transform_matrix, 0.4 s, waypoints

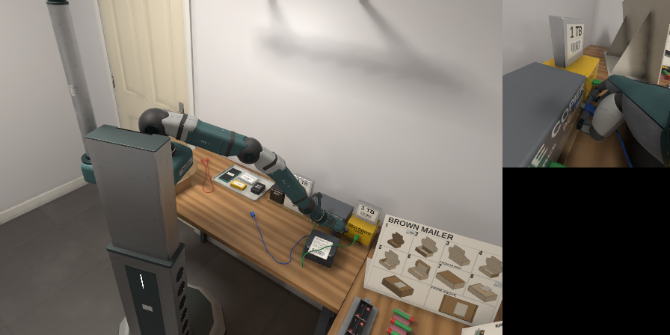R 309 -713 33, 53 -20 -83, -34 -94 2, 3, tips 16 35 105, 19 61 107, 6 45 63. Base. Camera -804 -560 1005, 82 20 -54, 27 -96 6
matrix: 0.782 -0.335 0.526 0.309 -0.268 -0.942 -0.202 -0.713 0.563 0.017 -0.826 0.033; gripper: 0.003; thumb: 0.016 0.035 0.105; index: 0.019 0.061 0.107; middle: 0.006 0.045 0.063
base: 0.000 0.000 0.000

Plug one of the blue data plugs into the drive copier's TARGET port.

matrix: 0.785 -0.332 0.523 0.309 -0.264 -0.943 -0.203 -0.714 0.560 0.021 -0.828 0.035; gripper: 0.000; thumb: 0.020 0.049 0.098; index: 0.021 0.047 0.099; middle: 0.006 0.044 0.063
base: 0.000 0.000 0.001
